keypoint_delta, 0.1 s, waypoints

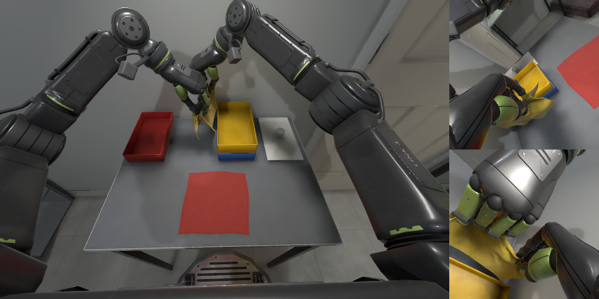R -63 306 505, -1 99 17, -100 -1 3, 0, tips 16 34 124, 21 48 125, 4 46 125, -13 47 122, -27 49 109. L -86 308 396, 0 100 7, -100 -1 4, 0, tips 18 -55 121, 20 -71 125, 4 -45 124, -13 -56 122, -27 -57 109. Base. Camera 486, 0 77 63, 100 0 0

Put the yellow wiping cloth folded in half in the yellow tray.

R493517500501500500501500500t501515495i498490496m500497498r500501500l500500500 L489516499500500501500500500t499495497i500503499m500503498r500499500l500500500 B500500500
